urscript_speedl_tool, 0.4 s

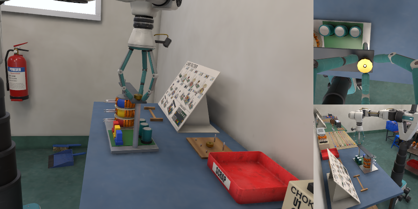R -42 180 728, 0 100 0, -18 0 -98, 34, tips 0 -23 199, 20 12 199, -20 12 199. Base. Camera 373, 2 27 96, 100 -9 0

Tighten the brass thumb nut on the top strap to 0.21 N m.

speedl(in_tool([-0.001, 0.000, 0.001, 0.00, 0.00, -2.05]), a=5)
rq_move(206)
set_thumb([0.000, 0.000, 0.000])
set_index([0.000, 0.000, 0.000])
set_middle([0.000, 0.000, 0.000])
set_base([0.000, 0.000, 0.000])
